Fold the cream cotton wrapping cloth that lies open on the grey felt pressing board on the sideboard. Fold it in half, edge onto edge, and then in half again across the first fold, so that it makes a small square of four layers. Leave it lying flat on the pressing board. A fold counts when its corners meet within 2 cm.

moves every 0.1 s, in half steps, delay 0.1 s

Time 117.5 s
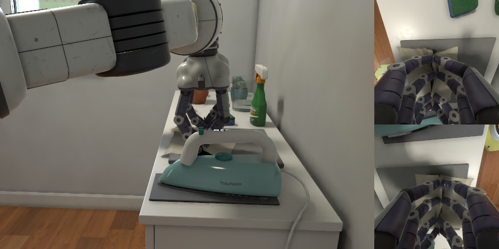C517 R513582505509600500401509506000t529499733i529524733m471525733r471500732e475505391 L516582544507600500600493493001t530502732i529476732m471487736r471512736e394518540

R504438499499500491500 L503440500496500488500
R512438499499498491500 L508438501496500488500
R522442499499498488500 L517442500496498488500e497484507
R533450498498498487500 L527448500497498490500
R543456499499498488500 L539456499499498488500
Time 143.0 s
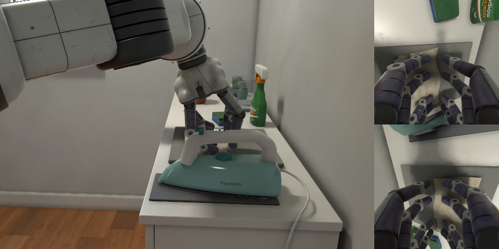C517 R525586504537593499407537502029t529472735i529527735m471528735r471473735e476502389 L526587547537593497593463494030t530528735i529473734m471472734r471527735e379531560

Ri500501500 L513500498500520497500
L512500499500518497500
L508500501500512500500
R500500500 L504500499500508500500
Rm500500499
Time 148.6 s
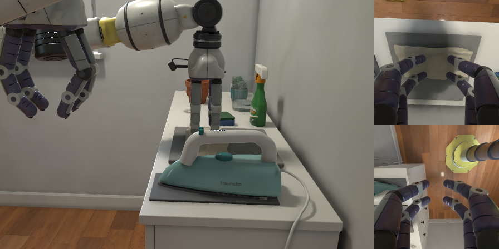C517 R430543433500600500400500502040t529467735i529533734m471533735r471467735e487476332 L513582528500600500500500600061t530543735i529457734m471457734r471544735e397519533

L501530502
L498522501
L498514501
L500510500
L500506500
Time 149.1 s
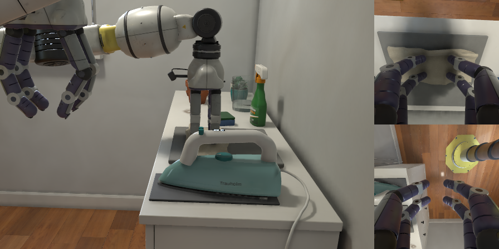C517 R430543433500600500400500502040t529467735i529533734m471533735r471467735e487476332 L513588528500600500500500600061t530543735i529457734m471457734r471544735e396523535

hold
hold
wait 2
Lt500494500i500504500m500505500r500495500
hold
Lr500495500
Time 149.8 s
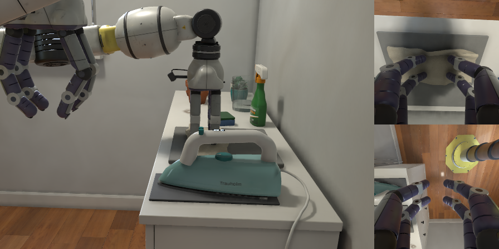C517 R430543433500600500400500502040t529467735i529533734m471533735r471467735e487476332 L513589528500600500500500600060t530542735i529457734m471457734r471544735e396524535

Lt500494500i500504500m500505500r500495500
Li500504500m500505500r500495500
Lt500494500i500504500r500495500
Lt500494500i500504500m500505500r500495500
Lt500494500i500504500m500505500r500495500
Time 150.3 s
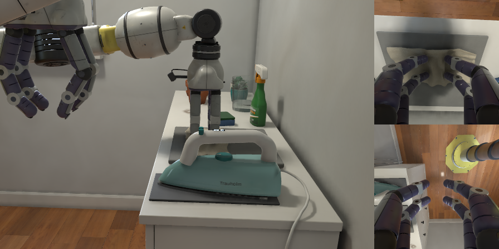C517 R430543433500600500400500502040t529467735i529533734m471533735r471467735e487476332 L513589528500600500500500600045t530533735i529463734m471465734r471537735e396524535

Lt500494500i500504500r500495500
Lt500494500i500504500m500505500r500495500
Lt500494500i500504500m500505500r500495500
Lt500494500i500504501r500495500
Lt500494500i500504501m500505501r500495500
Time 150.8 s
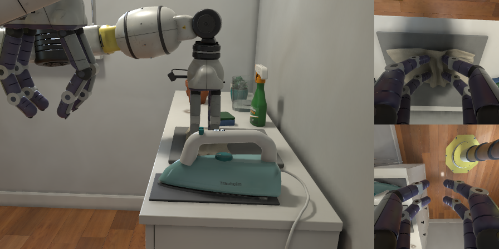C517 R430543433500600500400500502040t529467735i529533734m471533735r471467735e487476332 L513589528500600500500500600031t530525735i529469734m471471734r471530735e396524535

Lt500494500i500505500m500505500r500495500
Lt500494500i500506500m500505500r500494500
Lt500494500i500506500m500506500r500495500
Lt500494500i500505500m500505500r500494500
Lt500494500i500506500m500505500r500494500
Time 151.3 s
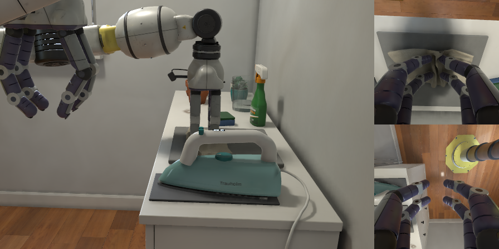C517 R430543433500600500400500502040t529467735i529533734m471533735r471467735e487476332 L513589528500600500500500600015t530516735i529475735m471478735r471522735e396524535

Lt500494500i500506500m500506500r500494500
Lt500494500i500506500m500506500r500494500
Lt500494500i500506500m500506500r500494500
Lt500495499i500506499m500506499r500494499
Lt500497499i500507499m500506499r500494499
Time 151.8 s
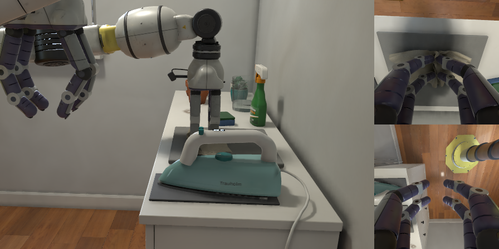C517 R430543433500600500400500502040t529467735i529533734m471533735r471467735e487476332 L512588528500600500500500600000t530508736i529482735m471486735r471514735e396523535

Li500503499m500506500r500494500
hold
Lt500495498i500506498m500504498r500495498
Lt500492496i500510496m500509495r500490495
Lt500490496i500514495m500513494r500487494
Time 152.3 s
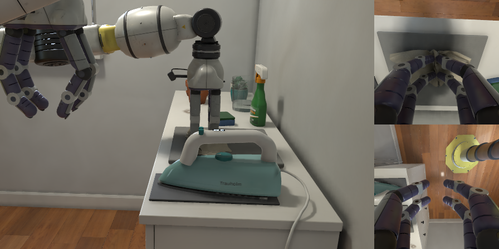C517 R430543433500600500400500502040t529467735i529533734m471533735r471467735e487476332 L512588528501600500500500600000t530508736i529483736m471488736r471513736e396523535

hold
Lt500490496
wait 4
Lt500493496i500512495m500510495r500490495
Lt500503498i500503497m500500497r500500497
Lt500515499i500494499m500490499r500510499
Lt500518500i500490500m500486500r500514500
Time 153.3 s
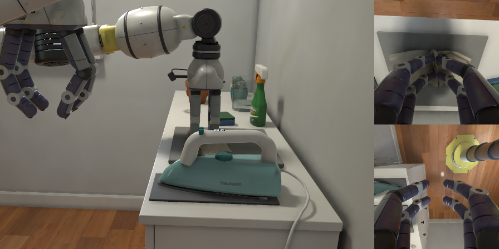C517 R430543433500600500400500502040t529467735i529533734m471533735r471467735e487476332 L513589528500600500500500600000t530509735i529484735m471488735r471513735e396524535

Lt500518501i500488501m500486501r500514501
Lt500513501m500491501r500509501
Lt500509500i500495500m500494500r500506500
Li500496500
Lt500503500i500499500m500500499r500501500
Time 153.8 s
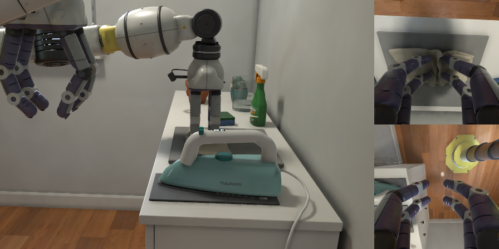C517 R430543433500600500400500502040t529467735i529533734m471533735r471467735e487476332 L513589528500600500500500600031t530529734i529473734m471473734r471527735e396524535

Lt500496500i500505499m500506499r500494499
Lt500492498i500510497m500511497r500489497
Li500510497r500489497
Lt500495499
Lm500503499
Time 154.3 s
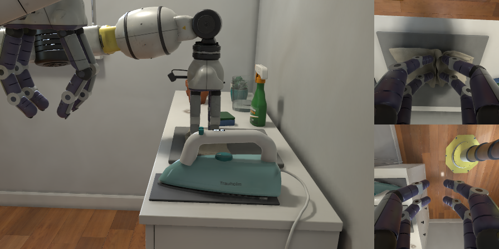C517 R430543433500600500400500502040t529467735i529533734m471533735r471467735e487476332 L513589528500600500500500600019t530524732i529479732m471480732r471520732e396524535

Li500501500m500501500r500499500
Li500499501m500500501r500501501
Lt500501501i500498502m500498502r500502502
R505500504t500498500i500502500m500502500r500498500 L500496500t500502501i500497502m500497502r500504502
R513500508 L501490502t500502501
R527500517 L502490503t500503501i500496501m500496501r500504501
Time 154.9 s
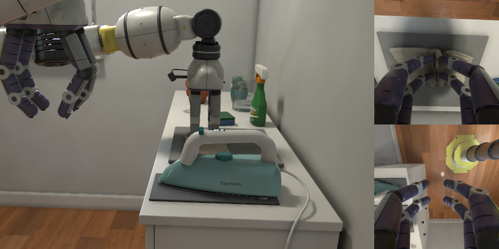C517 R431543434500600500400500502041t529466735i529534734m471534735r471467735e487476332 L513588528500600500500500600019t530524733i529480733m471480733r471520733e396524535

R540500525 L501494504500504500500t500511501i500487501m500486501r500513501
R556502534 Lt500520501i500477501m500477501r500523501
R569502541 Lt500520501i500477501m500476501r500524501
R581502548 Lt500513500r500516500
R587500553
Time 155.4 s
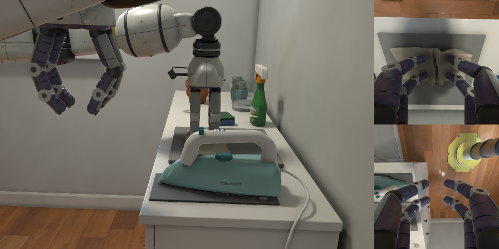C517 R444543442499600499400499502044t529466735i529535735m471535735r471466735e488479335 L513587529500600500502500600062t530545735i529457735m471457735r471544735e396523535

R594500556 Li500497500
R595502557
R595502557
R595502557
R595508557
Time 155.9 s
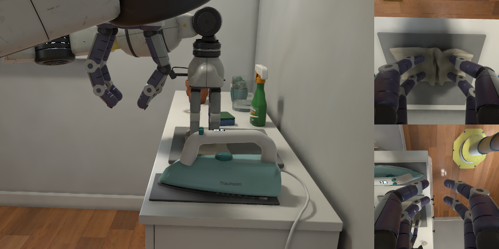C517 R468543457497600498400497502044t529465735i529535735m471535735r471465735e488484343 L513587529500600500502500600070t530548735i529452735m471453735r471548735e396523535

R594516558e494506539
R591524555e494508539
R588534555
R586548551
R582562549
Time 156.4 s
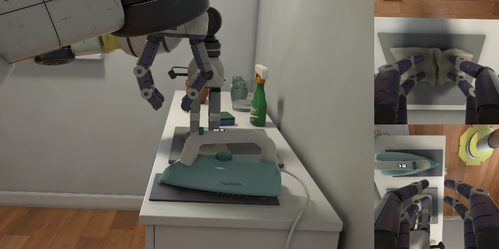C517 R492549472497600498400497502044t529465735i529535735m471535735r471465735e487487356 L513587529500600500502500600070t530548735i529452735m471453735r471548735e396523535

R570570543
R562576539
R553574533
R545570529
R535556522
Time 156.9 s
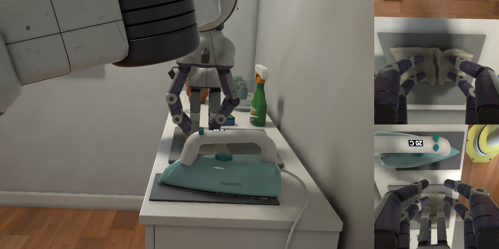C517 R509567482497600498400497502044t529465735i529535735m471535735r471465735e485498369 L513587529500600500502500600070t530548735i529452735m471453735r471548735e396523535

R527546517
R521532512
R514522510
R509512506
hold
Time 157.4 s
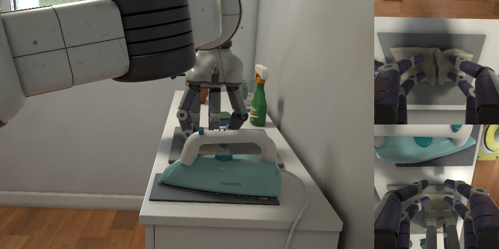C517 R515577486499600499400499502044t529465735i529535735m471535735r471465735e485503373 L513587529500600500502500600070t530548735i529452735m471453735r471548735e396523535

hold
hold
L500496503488500501500
Rt500506500i500495500m500494500r500505500 L500492507477500502500
R502504506500498500500 L501488512468500501500
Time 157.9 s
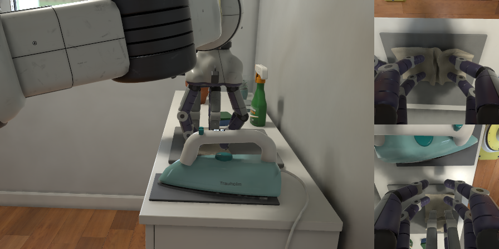C517 R515577486500600500400500502043t529466735i529535735m471535735r471465735e485504373 L513587529500600495502505600070t530548735i529452735m471453735r471548734e396523535

R505506514t500506500i500495500m500494500r500505500 L500488510468500501500
R509510523500496500500t500504500i500495500m500495500r500505500 L500490510471500501500
R510514527t500503499i500498499m500497499r500502499 L501492509476500500500
R510520527502496499500t500505498i500494498m500493498r500507498 L502494506487500499500
R510524525500496497500t500501500i500498500m500499500r500502500 L502496503497500500500
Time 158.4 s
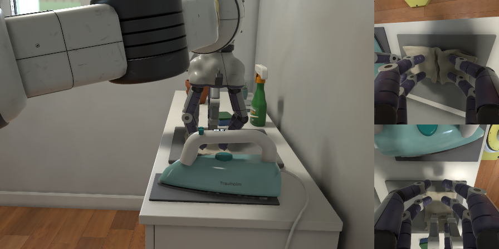C517 R517580491499600500400499500028t529474735i529528734m471526734r471473734e483505378 L512584530499595467503533595070t530548735i529452735m471453735r471548734e400518527

R509528523500494497500
R510528520 L503500498503498500500
R508520514500496497500
R505512511 L501500502
R502512506
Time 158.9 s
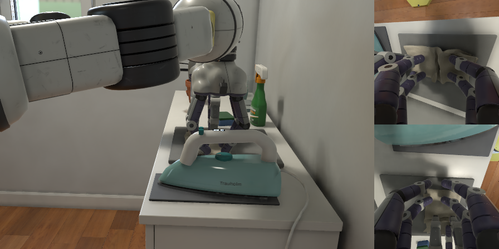C517 R520586496499600499400499495026t529474735i529526734m471525735r471474734e479509386 L513584530499595468502532595070t530548735i529452735m471453735r471548734e401517525

R501514502
R500514500
R499510498
hold
hold
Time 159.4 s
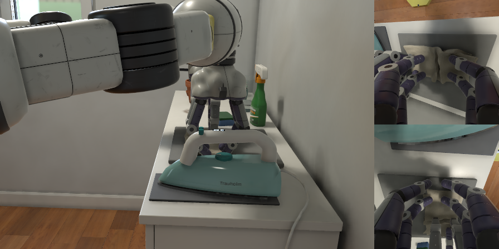C517 R520588496500600500400500496026t529474735i529526734m471525735r471474734e480510386 L513584530499595468502532595070t530548735i529452735m471453735r471548734e401517524

R499504498500502500500
R496504498500504500500
R494504495500508500500m500501500
R493502493498510501500
R493502490500510503500
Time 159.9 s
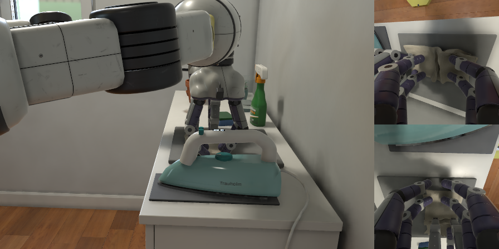C517 R519588496501600500400501500026t529474735i529526734m471525734r471474734e481510384 L513584530499595468502532595070t530548735i529452735m471453735r471548734e401517524

R493502490500512503500
R491502491498512501500
R490502493498510501500m500501501
R493502493498506501500 L498500501
R497502495498504501500m500502501
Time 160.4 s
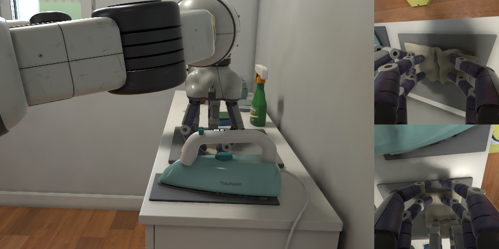C517 R517588494501600500400501510026t529474735i529526734m471525734r471474734e482510381 L513584530499595468502532595070t530548735i529452735m471453735r471548734e401517524

hold
hold
R502498499
R499490498t500494500i500505501m500508501r500494501
R498482494500496500500t500493499i500507500m500511500r500492500
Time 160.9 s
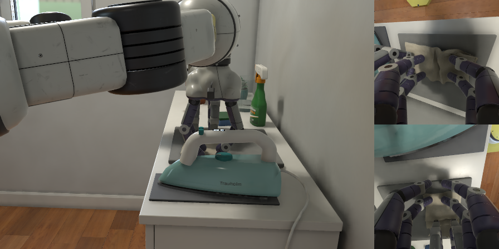C517 R516588493500600500401500511026t529474735i529526734m471526735r471474734e482510381 L513584530499595468502532595070t530548735i529452735m471453735r471548734e400517525

R496476488500492500500t500495500i500505500m500505500r500495500
R498476477500490500500t500495500i500505500m500504500r500495500
R499482468501490502500m500501500r500497500
R499490468501494502500i500503500
R498498477500496503500
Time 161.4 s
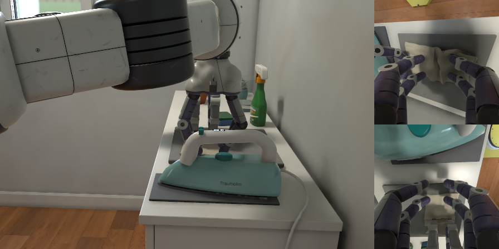C517 R516583488501600500400501504043t529465735i529534735m471535735r471466735e485507375 L513584530499595468502532595070t530548735i529452735m471453735r471548734e400517525

R497502490
R498502497
hold
hold
R502508503494492499500 L502504506t500495500i500505500m500505500r500495500e512482459
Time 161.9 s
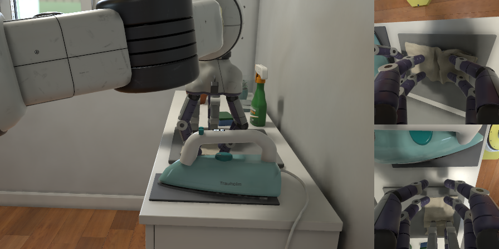C517 R515583485500600500400500503044t529465735i529535735m471535735r471465735e486507371 L513584530499595468502532595070t530548735i529452735m471453735r471548734e400517525

R505516507490484500500 L500510510e521472433
R502520506 Lt500495500i500505500m500505500r500495500e512480452
R501520504 Li500503499m500503499
R500516500 L500498500t500495499i500508499m500508499r500493499
R502510499 Lt500499500i500501500m500501500r500499500
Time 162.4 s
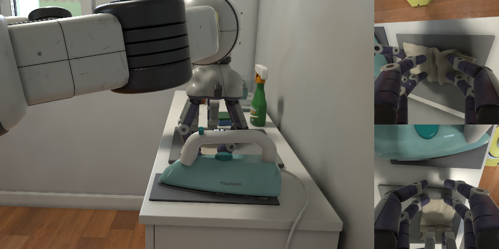C517 R516587486500600495400499495044t529465735i529535735m471535735r471465735e484508377 L512585532500594467502533594058t530542735i529458734m471458734r471542734e403513517

R501506502 Lt500501500
hold
R501502504 Lt500501500m500498500
R500502507
R500502510
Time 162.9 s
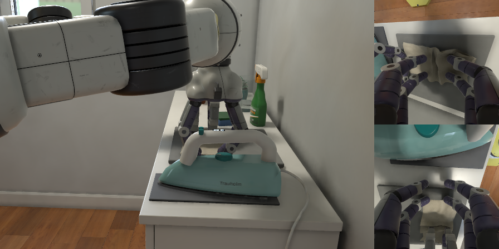C517 R516588487500600496400500496044t529465735i529535735m471535735r471465735e484509377 L512585532499595468502532595057t530542734i529459734m471459734r471541734e404513515

R501502512
R500502514
R502502516
R502502516m500500499r500499500
R500502514
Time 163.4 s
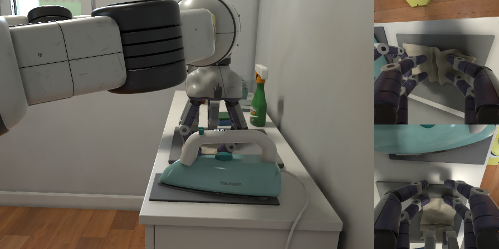C517 R516588490500600496400499496044t529465735i529535735m471535735r471466734e482509381 L512585532499595468502532595057t530542734i529459734m471458734r471541734e404513515

R500502514
R499502513
R501502509m500500501
R502502506
hold
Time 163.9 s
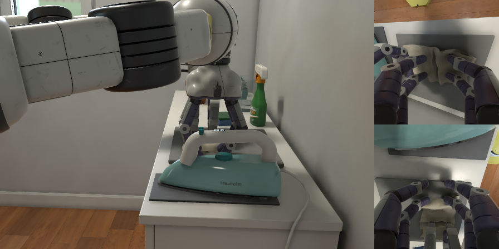C517 R516588493500600496400500496044t529465735i529535735m471535734r471466734e480510385 L512585532499595468502532595057t530542734i529459734m471458734r471541734e404513515

hold
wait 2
L508496501499500496500e481526563
L508490501498502494500
Rm500501500 L497484507499500491500
L499472506495500486500
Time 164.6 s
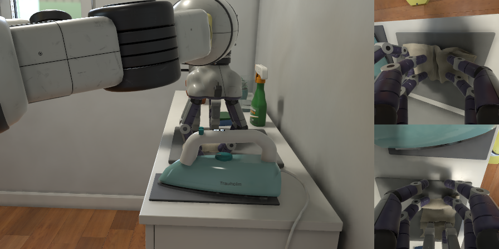C517 R517588494500600496400500496044t529465735i529535735m471534735r471465734e480509385 L514584532501595469503531595057t530542734i529459734m471458734r471541734e401517525

L508466514493500483500
L524472523493500483500
L533482526493500483500
L537492528496500484500
L538502529497500482500
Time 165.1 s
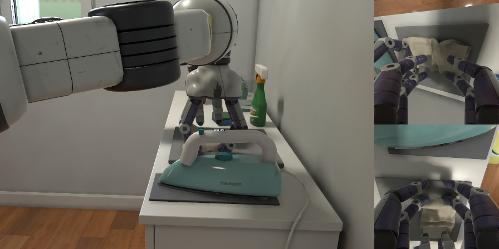C517 R516588494500600496400500496044t529465735i529535735m471534734r471465734e480510385 L518577536513593467507533594057t530542734i529459734m471458734r471541734e394521540

Rr500500501 L535514524499500481500
L527524520500498483500
L518526514501498484500
L510518507499498488500
L505516504
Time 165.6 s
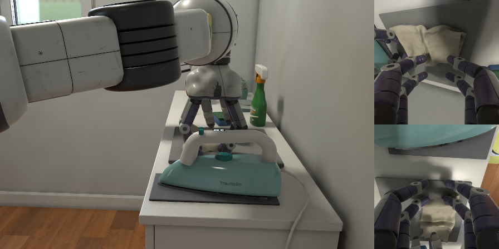C517 R517588494500600496400500496044t529465735i529535735m471535734r471466735e480509385 L526580541525590465512533594057t530542734i529459734m471458734r471541734e392525543

L501514502499500496500
L500514500
Rr500499500 L498512501
hold
L502504499
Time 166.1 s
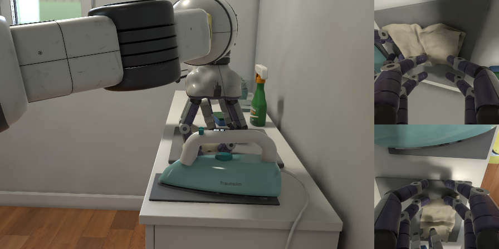C517 R516588494500600496400500496044t529465735i529535735m471535734r471466735e480509385 L526583542528590466513532594057t529541734i529459734m471458734r471541734e389530548

L504504499t500501501
L508504497
L512502496t500502501
R500502500 L514504495t500503501
L513504498
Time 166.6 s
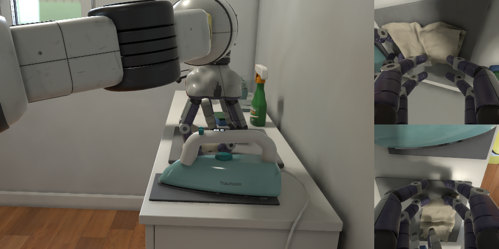C517 R516588494500600496400500496044t529465735i529535735m471535734r471465735e480510385 L528583542528589465513532594056t530540734i529459734m471458734r471541734e391528545

L513504498
L513504498t500503501
L510504497t500504501
hold
L503502500
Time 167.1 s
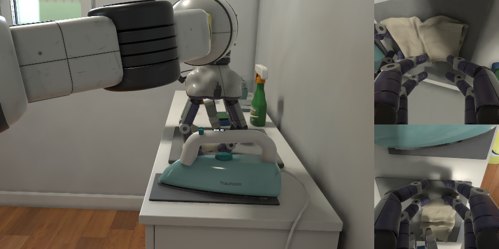C517 R516588494500600496400500496044t529465735i529535735m471535734r471465735e480510385 L530583541528589465513533594056t530541734i529459734m471458734r471541734e394524539

L503496500
L501488502
L496472498
R500502500 L489460498t500499499
L482454496t500498499
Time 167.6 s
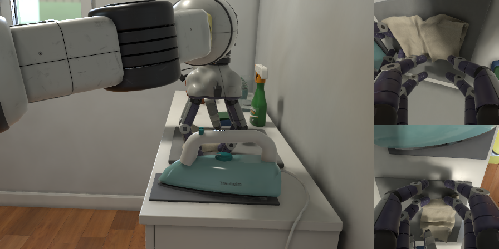C517 R516588494500600496400500496044t529465735i529535735m471535734r471465734e480509385 L530580541528589465513532594060t530544735i529459734m471458734r471541734e394523540

Rr500499500 L478458494
Rm500500501 L482468496
L489480495
L495490496
hold
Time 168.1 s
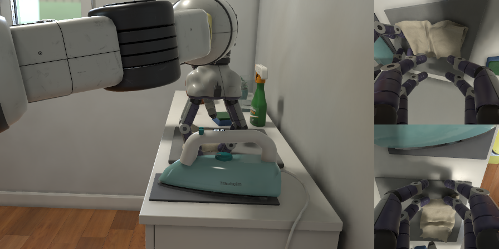C517 R516588494500600496400500496044t529465735i529535735m471534735r471465734e480510385 L526571540529590466512531594058t530542734i529459734m471458734r471541734e389523548

Rr500501500
Rm500501500
hold
R500498500
R500490500
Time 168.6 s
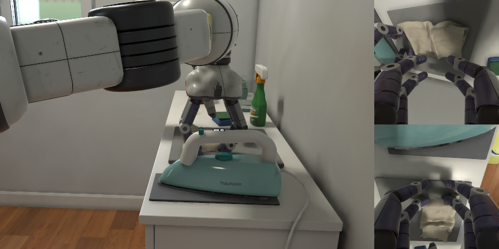C517 R516588494500600496400500496044t529465735i529535735m471535735r471465734e480510385 L526570539528589465513532594058t530542734i529459734m471458734r471541734e389523547

R500474497
R499454496
R497428492
R489408488 L499500498t500496500i500505500m500505500r500495500
R474400484500502500500 L497500492503498505500
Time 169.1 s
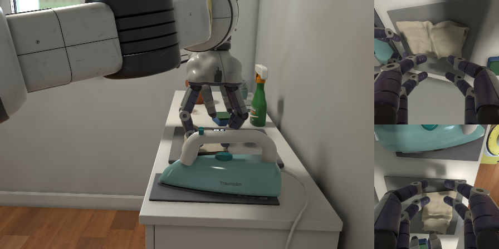C517 R516576492500600496400500496044t529465735i529535735m471535735r471465734e479505384 L526570539528589465513532594058t530542734i529459734m471458734r471541734e389523547

R454404481 L494498485507496507500t500496500i500505500
R433418479501502502500 L490496473511496509500t500496500i500503500m500503500r500497500
R418430478 L483498470515496511500t500498499i500503499m500503499r500497499
R411442468 L480498458517496513500t500495499i500508498m500508498r500492498
R406454459498502504500 L475498449515496514500t500499500i500502500m500502500r500498500
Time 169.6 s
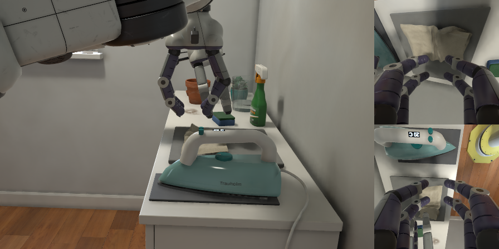C517 R500554487502600498400502497044t529465735i529535735m471535735r471465734e481492375 L523570534523594475507524597045t530536734i529465734m471465734r471535734e390522546

R408464450 L472498441515496514500t500497499i500504499m500504499r500496499
R408474443e512480445 L472500434513496515500t500502501i500497501m500498501r500503501
R407480436499500508500e514484441 L474508430513496515500t500501501i500497501m500497501r500503501
R409486432499502508500 L477514430513496515500
R414488431 L485522432513498515500
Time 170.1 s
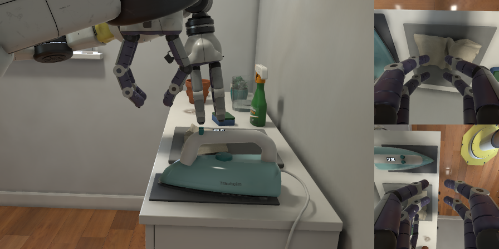C517 R476546472503600499400503499044t529465735i529535735m471535735r471466734e485484360 L516571518514598489500511599043t530535734i529467734m471466734r471534734e392521543

R413492430 L492526434512498516500
R413494427497500507500 L498528442512496516500
R414496429497502507500 L498524452512496513500
R415496430 L499516468511496509500
R418496433 L499508481507498507500
